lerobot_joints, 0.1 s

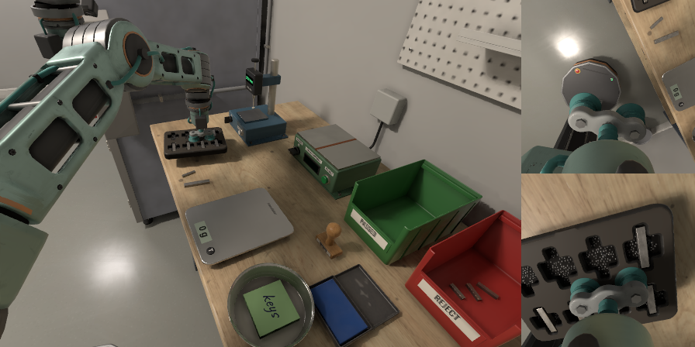R joints 111 -12 -10 50 -26 -59 -4, 708 -136 51, 0 0 -100, 56 -83 0, 0. L joints 152 -7 55 88 45 -62 11, 457 -46 290, 0 0 -100, 0 -100 0, 40. Torso joints 674. Camera 84 -516 501, 75 22 -63, 32 -95 5
{"right_j1.pos": 111.3, "right_j2.pos": -11.6, "right_j3.pos": -9.7, "right_j4.pos": 49.7, "right_j5.pos": -26.3, "right_j6.pos": -58.8, "right_j7.pos": -3.9, "right_grip.pos": 0, "left_j1.pos": 151.5, "left_j2.pos": -6.8, "left_j3.pos": 54.8, "left_j4.pos": 88.2, "left_j5.pos": 44.8, "left_j6.pos": -62.1, "left_j7.pos": 11.4, "left_grip.pos": 100, "t1.pos": 674.1}

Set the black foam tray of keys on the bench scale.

{"right_j1.pos": 114.1, "right_j2.pos": -11.5, "right_j3.pos": -10.8, "right_j4.pos": 54.0, "right_j5.pos": -27.7, "right_j6.pos": -57.5, "right_j7.pos": -4.8, "right_grip.pos": 0, "left_j1.pos": 151.5, "left_j2.pos": -6.8, "left_j3.pos": 54.9, "left_j4.pos": 88.3, "left_j5.pos": 44.8, "left_j6.pos": -62.1, "left_j7.pos": 11.5, "left_grip.pos": 100, "t1.pos": 674.1}
